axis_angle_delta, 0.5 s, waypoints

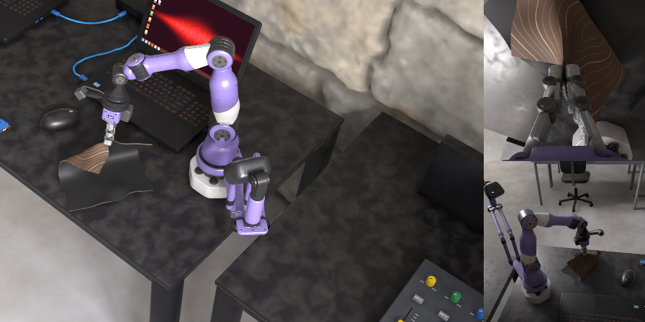R 287 -26 876, 14 7 -99, -33 -94 -11, 3. Camera 287 1290 2234, -18 -66 -73, -98 13 12

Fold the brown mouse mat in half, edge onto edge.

position: 2.1 -8.4 2.0; rotation: 0.33 0.22 -0.92 11.7; gripper: 0.0
